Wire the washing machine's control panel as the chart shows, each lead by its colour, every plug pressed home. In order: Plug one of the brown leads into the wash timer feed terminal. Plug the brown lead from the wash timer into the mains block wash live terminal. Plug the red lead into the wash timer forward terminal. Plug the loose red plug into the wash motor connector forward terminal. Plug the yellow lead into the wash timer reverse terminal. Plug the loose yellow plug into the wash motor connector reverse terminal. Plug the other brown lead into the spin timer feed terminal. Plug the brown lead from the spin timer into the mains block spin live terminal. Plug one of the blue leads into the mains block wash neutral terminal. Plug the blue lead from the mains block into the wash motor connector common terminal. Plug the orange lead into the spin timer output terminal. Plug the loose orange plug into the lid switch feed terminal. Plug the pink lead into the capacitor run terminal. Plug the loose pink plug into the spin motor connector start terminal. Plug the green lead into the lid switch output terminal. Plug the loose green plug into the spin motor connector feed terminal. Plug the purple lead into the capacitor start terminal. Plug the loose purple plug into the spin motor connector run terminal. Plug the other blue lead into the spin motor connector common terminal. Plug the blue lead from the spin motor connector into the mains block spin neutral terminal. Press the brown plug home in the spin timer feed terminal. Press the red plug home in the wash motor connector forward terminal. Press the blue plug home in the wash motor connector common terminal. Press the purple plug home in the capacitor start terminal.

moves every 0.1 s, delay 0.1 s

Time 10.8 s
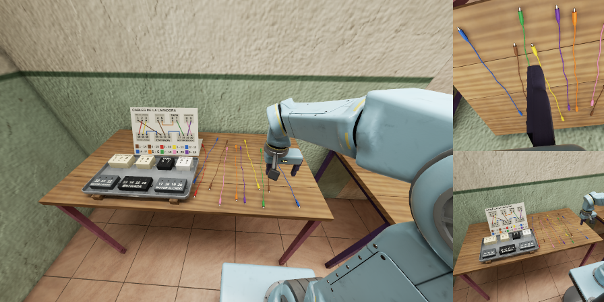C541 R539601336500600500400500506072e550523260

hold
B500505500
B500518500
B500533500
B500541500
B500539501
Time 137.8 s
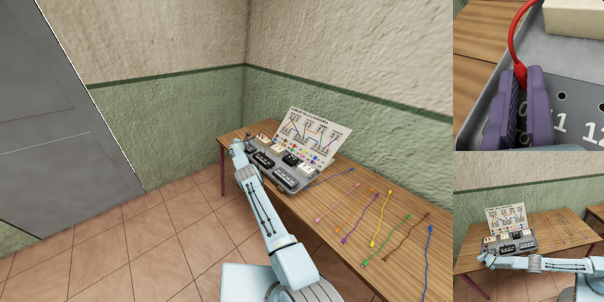C540 R542669476548527583586501449009e526630357

R500506501
R500503501
R500501501
R499498501
R499496501
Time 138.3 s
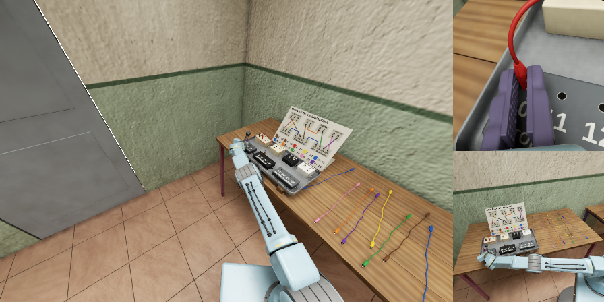C541 R542669475548528583586501450009e526628356

R499495501
hold
hold
R499497500501500500514
R499498500501500500507
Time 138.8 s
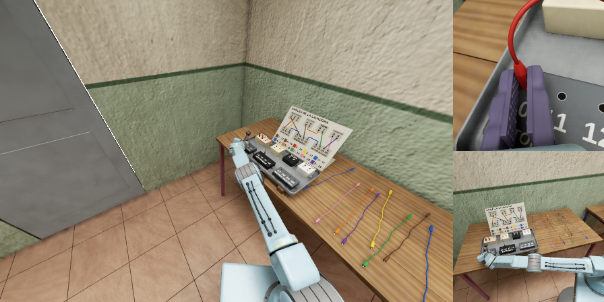C541 R543669475548530583586500449009e526627356

R500500499
hold
R499501496
R497499492
R494494488
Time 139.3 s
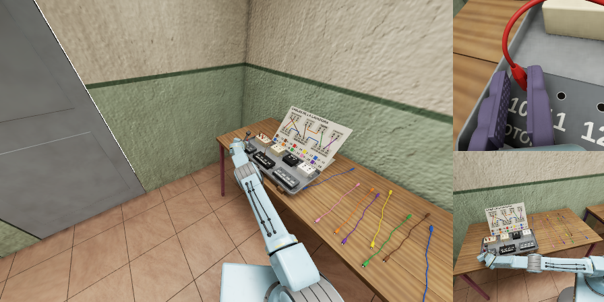C541 R542669474548529583586501450016e525626356

R492488485
R491477482e471467487
R491471482e473465485
R494479488
hold
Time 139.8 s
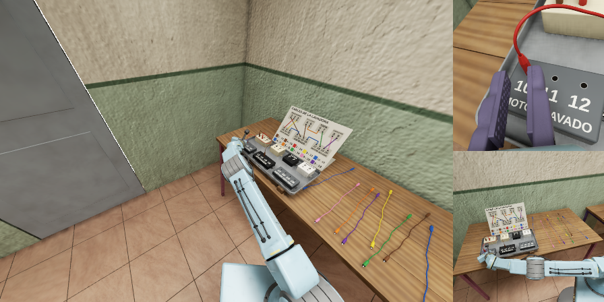C541 R538659466548529583587501450016e512610350

R500501500
hold
R499498499500500500505
R501492497
R502483493500501500500
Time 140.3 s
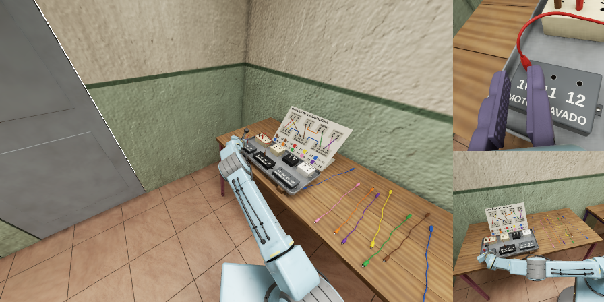C541 R538657465548529583586501450016e510607349

R502471487500503500500
R503464484499503500505
R504460483499503501500
R504463484499503501497
R503471488499503500500
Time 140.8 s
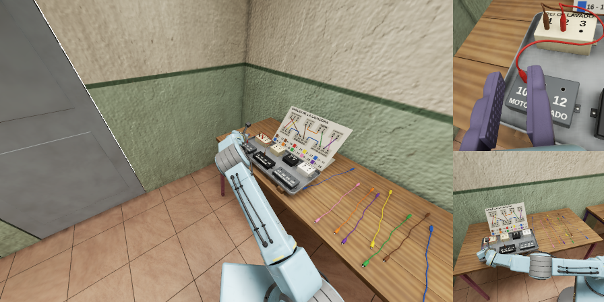C541 R539641458551530581584501446021e508592344

R501480491499502500500
R501489496
hold
hold
hold
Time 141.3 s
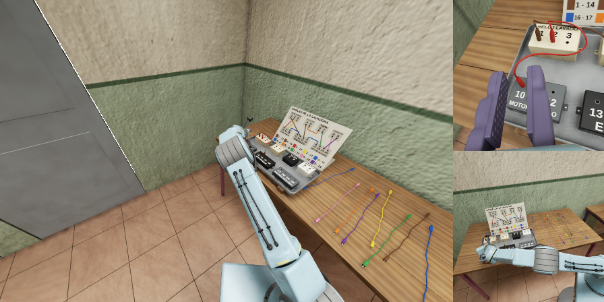C541 R540632454553531579583501444018e509582340

hold
R502501498500501500500
R508502494499503501500
R514502489498504501500e511487499
R520502484497505502500e518480499
R522502479497506502500e522477497
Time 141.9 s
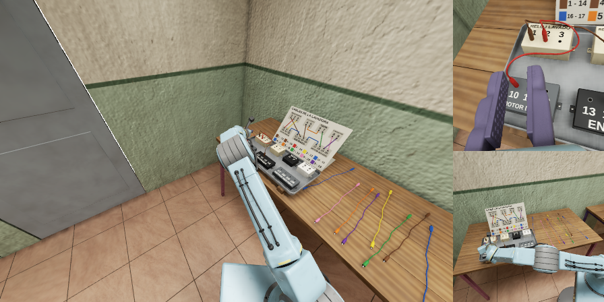C541 R543633452556532577581500441019e511580339

R519501476497506502500e524476495
R515498475498505502500e525475493
R511494476499503501500e524475491
R506492478e522477490
R503491481e518480491
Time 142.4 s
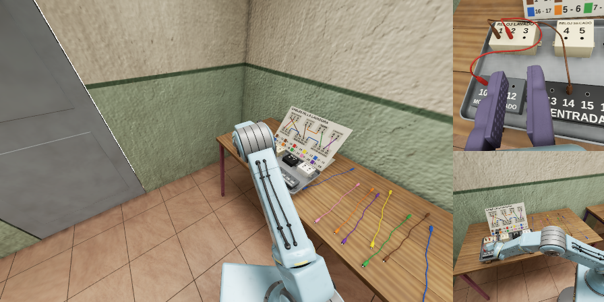C541 R552632439561537570575500434018e523567336

R501492486e514484492
R500494491e509490495
R500498496e504496498
hold
R500500500
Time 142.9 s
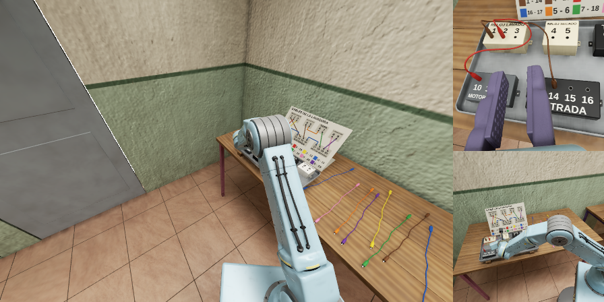C541 R553629433561537570575500434018e530560333

hold
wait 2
R502501499
R505503498499501501500
R508505496498501501500e509499501
R510506495497501502500e514498501
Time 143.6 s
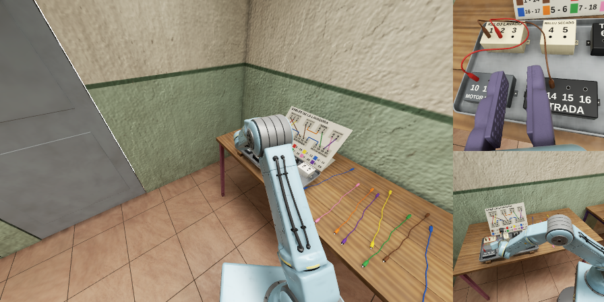C541 R554630432561539569575500433018e530560333

R513507493497502502500e516497501
R514508491497502502500e517497501
R516510489496502503500e519496500
R518510488495503504500e522496499
R518508487496503504500e524495499
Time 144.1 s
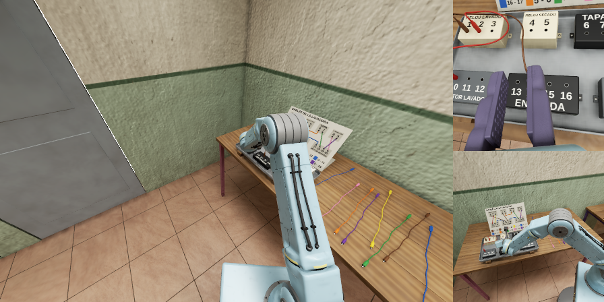C541 R562634427562546564572499431018e539558333

R519508485496502504500e526494497
R519507484495502504500e528494496
R518507483495502504500e529494495
R518505482496502504500e529493493
R517502481496502504500e529493490
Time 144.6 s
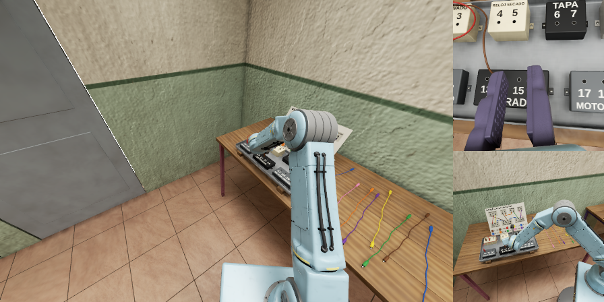C541 R572638418561555557569498428018e554555331

R516500481496502504500e530493489
R515499481497501504500e529493487
R514498481498501504500e527493486
R513496481498501503500e526493485
R512494481498500503500e525493484
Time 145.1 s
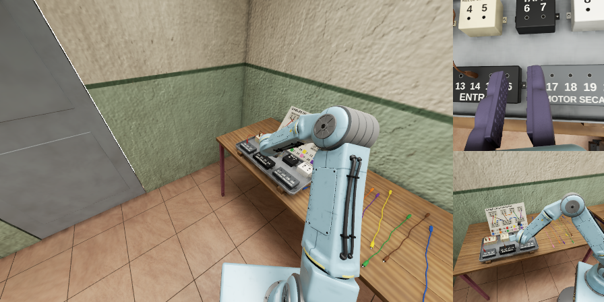C541 R580637408558563552568499426018e569551325

R511493482498500503500e523493483
R510492483498500502500e521493483
R509492484e518494484
R508492484499500501500e516494484
R507492485e515494484
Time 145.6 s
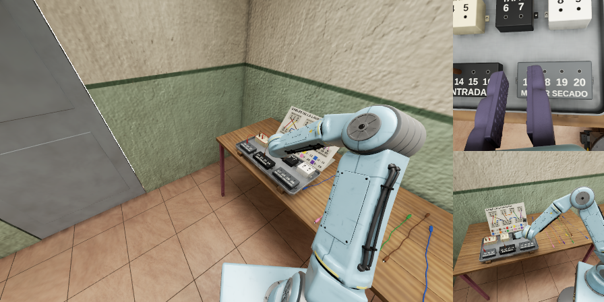C541 R586633398555566551568499427018e581547316

R506492487500499501500e513495485
R505493489e511496486
R505493490e509496488
R504494492e507497490
R503496493e505497492
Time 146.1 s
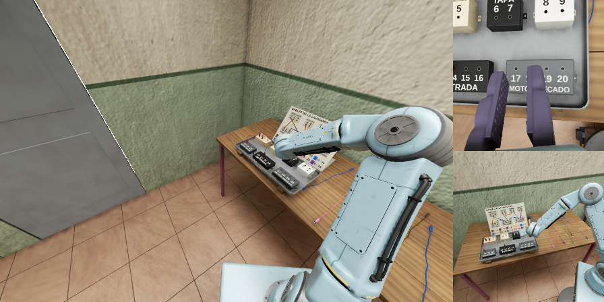C541 R589629392554567551569500427018e588545308

R501497495e504498494
R501498497
hold
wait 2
R501500500
R504501498499500500500
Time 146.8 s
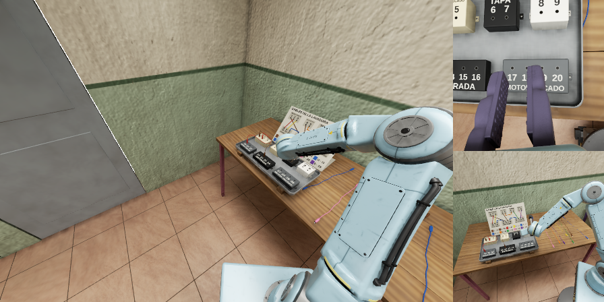C541 R589628390554567551569500427018e589544306

R508502496498501500500
R513504494496502501500e510503497
R517506493495502501500e515505496
R522508490494502501500e516506495
R525509487493503501500e518506493
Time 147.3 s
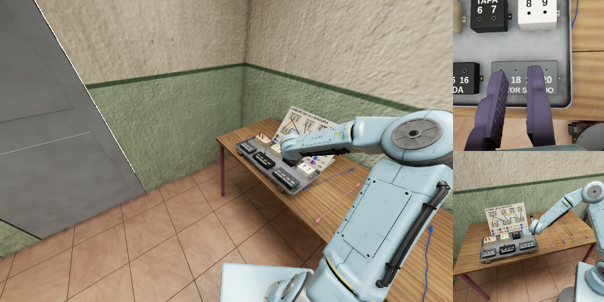C541 R595630387555570546567497426018e593545304

R530511484491504502500e521507491
R532512481490504504500e523508489
R533512478490504504500e525509486
R534512475490504505500e526510484
R535513473489503507500e527511481
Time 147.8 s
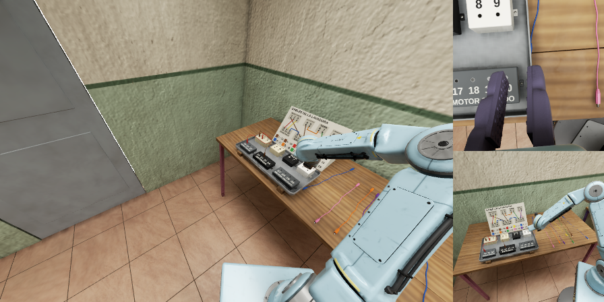C541 R610635378554579531563487423018e604549299

R534512471490503507500e527511478
R532512469490503508500e527512476
R531511467491502510500e526512473
R529511467492501510500e524512471
R526509467493501510500e523512471
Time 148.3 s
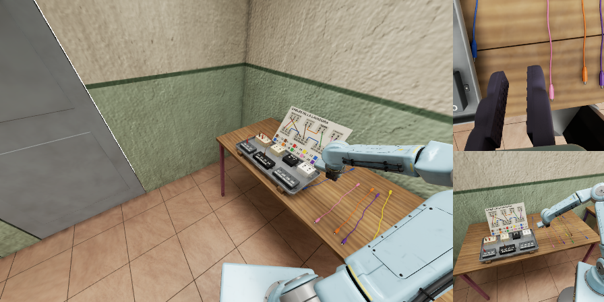C541 R629642362542590512561482423018e619555286

R524508468494501511500e521512469
R522507468496501512500e518512468
R519506470497500511500e515512469
R516504472498499510500e513511470
R514503474499499509500e511510472
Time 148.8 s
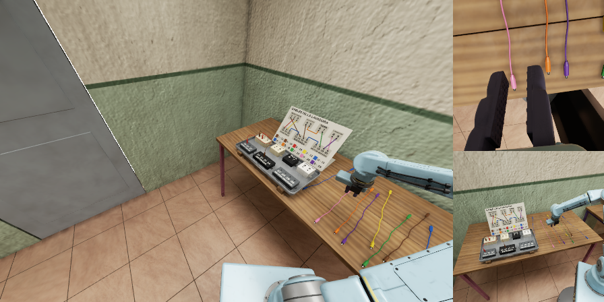C541 R641646345523597503564487424018e630562269

R512502477500500508500e509509474
R510501481500500507500
R508501483500500507500
R506501486501499505500
R504501490501499504500
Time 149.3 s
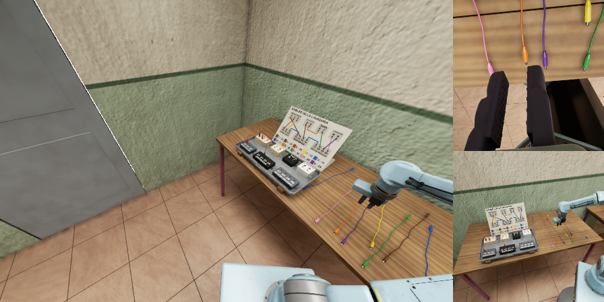C541 R647647333508600503566497425018e634566256

R503500494
hold
R500500499
hold
hold
R501501500
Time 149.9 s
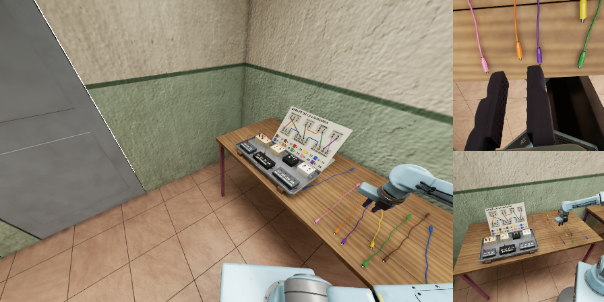C541 R649647330504600503567500425018e635567252

R504506497498500502500
R508512494497500504500
R513520491495500506500
R517527488493500508500e516526505
R520529488492500509500e517529506
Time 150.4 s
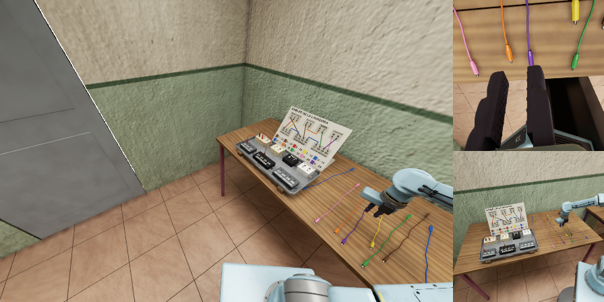C541 R653654326497600497567500425018e638572253

R521529487492500509500e515528507
R520528487492500508500e513527508
R519529486493500508500
R519528486493500508500
R517527487493501508500
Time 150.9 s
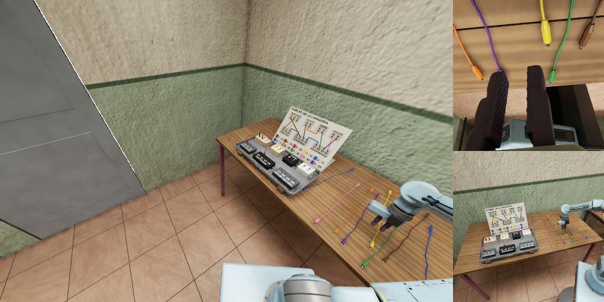C541 R664670319481597483566500425018e646588257

R514522490494501507500
R511516492495500505500
R506508496
R502503499
hold
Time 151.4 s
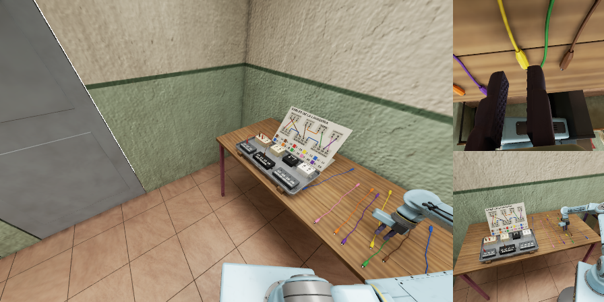C541 R670679315472593475566500425018e649597262

hold
R496503497500500500503
R492506494501499499503e501502489
R488510491501499498497e501503485
R486513490502500498500
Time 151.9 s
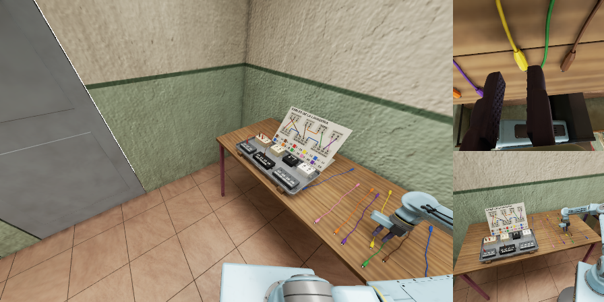C541 R668681313473593476567500425021e649598260

R489512494
R494510497
R498509499
R500508499
R500507500
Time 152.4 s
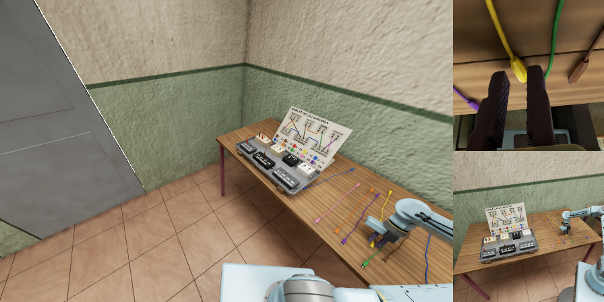C541 R664687310474594477567500425017e650599256

R499505500
hold
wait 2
R500500501
R499500501500500500483
hold
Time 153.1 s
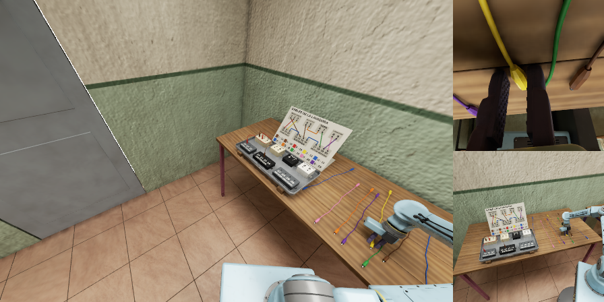C541 R663688311474594477567500425017e650601256

hold
hold
hold
hold
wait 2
R500494501
